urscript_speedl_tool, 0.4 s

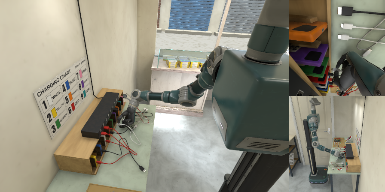R -138 677 721, -63 13 -77, 19 98 1, 2, tips 17 34 107, 19 57 109, 7 45 65, -10 42 58, -22 41 52. Base. Camera 731, 2 54 84, 100 -3 0

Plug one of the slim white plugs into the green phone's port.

speedl(in_tool([0.035, 0.007, 0.019, 0.00, 0.00, 0.00]), a=5)
rq_move(255)
set_thumb([0.000, 0.000, 0.000])
set_index([0.001, -0.003, 0.000])
set_middle([0.000, 0.000, 0.000])
set_ring([0.000, 0.000, -0.003])
set_little([-0.001, 0.000, -0.003])
set_base([0.000, 0.000, 0.000])
